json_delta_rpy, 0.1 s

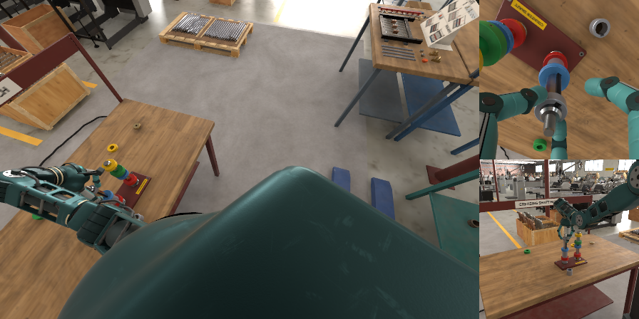R 641 130 216, 5 5 -100, -46 89 2, 48, tips 0 -24 151, 35 20 153, -28 16 154. Base. Camera 73 -50 852, 30 -38 -87, -78 -63 0

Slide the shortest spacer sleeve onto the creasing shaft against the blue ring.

{"arm": {"position": {"x": -0.1, "y": 0.8, "z": -10.0}, "rotation": {"roll": -0.2, "pitch": -4.5, "yaw": -0.3}, "grip": 0.22}}
